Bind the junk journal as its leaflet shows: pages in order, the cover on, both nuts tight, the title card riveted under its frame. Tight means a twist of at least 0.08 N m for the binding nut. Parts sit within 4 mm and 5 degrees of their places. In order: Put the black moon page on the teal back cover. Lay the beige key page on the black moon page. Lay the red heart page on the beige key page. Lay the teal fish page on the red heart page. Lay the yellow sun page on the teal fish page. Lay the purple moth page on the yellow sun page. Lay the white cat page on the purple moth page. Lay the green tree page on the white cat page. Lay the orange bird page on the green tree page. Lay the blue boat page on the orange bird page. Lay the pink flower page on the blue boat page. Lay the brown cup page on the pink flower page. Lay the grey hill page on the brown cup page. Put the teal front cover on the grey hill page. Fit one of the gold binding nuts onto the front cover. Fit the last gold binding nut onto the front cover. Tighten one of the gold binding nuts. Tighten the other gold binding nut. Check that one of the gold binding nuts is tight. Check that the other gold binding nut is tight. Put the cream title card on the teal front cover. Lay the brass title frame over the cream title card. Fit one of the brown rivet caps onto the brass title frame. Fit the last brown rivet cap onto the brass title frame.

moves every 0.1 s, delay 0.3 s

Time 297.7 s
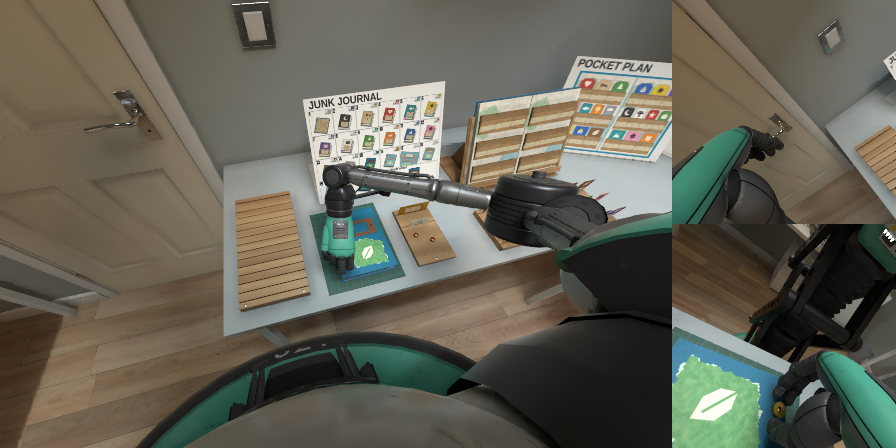C555 R507640319499600500520500402021t515529624i524565625m506565625r491540566l479539559e569570307 L410518312500600500524500403096t515512623i521394624m504394625r487393622l472396602e375520233 E486554

Rt500504499i499498499m500498499
Rt501516495i498493498m500493497r500501498l500501498
Rt502519493i498491497m500491496r500500497l501500497
Rt502520492i499490497m499491496l501500497
R500500500500502500500t502517494i499491497r499500497l501500498
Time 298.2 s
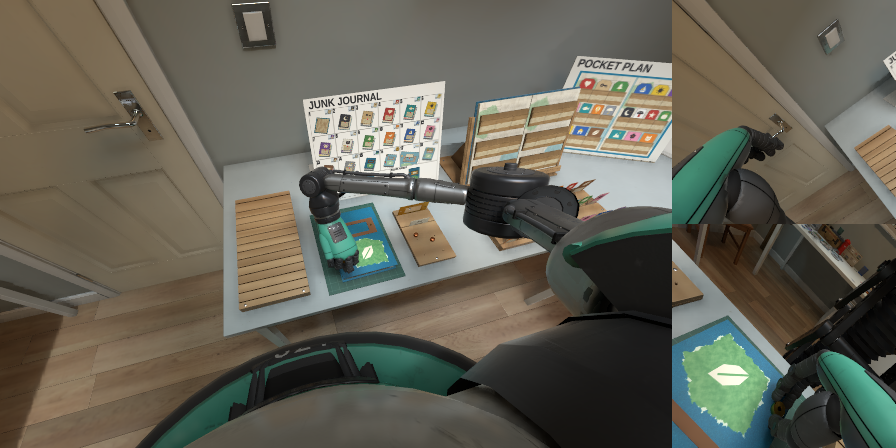C555 R507640319500600500547500412011t515534624i523560625m506560625r491540565l479539559e564569309 L410518312500600500524500403096t515512623i521394624m504394625r487393622l472396602e375520233 E486554

R500500500500519500500t502515494i499492497r499500497l500500498e510500498
R501501499500539500500t502514495i498493497m500493497r500500497l500500498
R501501499500550500500t501512496i498494498m500494498r500501497l500500498
R501501500500552500500m500495498r500501497l500501498
R501501499500552501500t501512496r500501497l500501498e541502482
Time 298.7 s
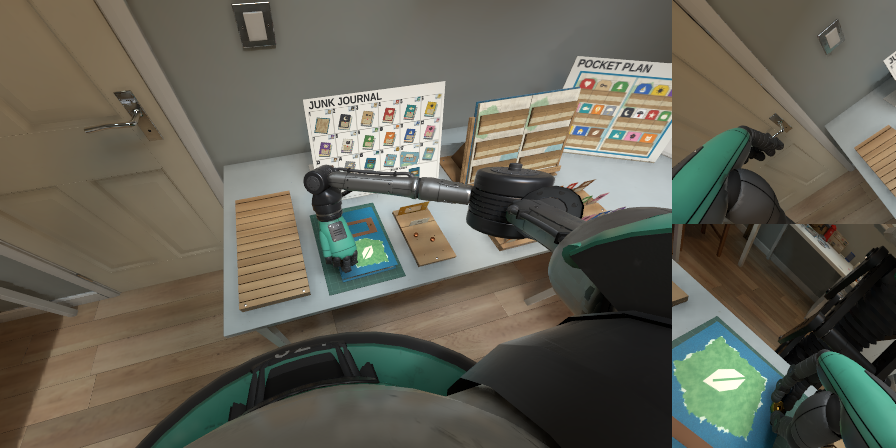C555 R507640319500600500530500404007t515537623i524559625m505559624r490540561l479539555e565569309 L410518312500600500524500403096t515512623i521394624m504394625r487393622l472396602e375520233 E486554

R501501499500552501500t501511496i499494498m501496498
R500501499500552500500t502510496i499495498r500501498l500501499
R500501500500552500500t504509497i499496499l500501499
R501502500501553501500t504505499i500499500m500497499r499502500
R501502499501553501500r500501501l500500501
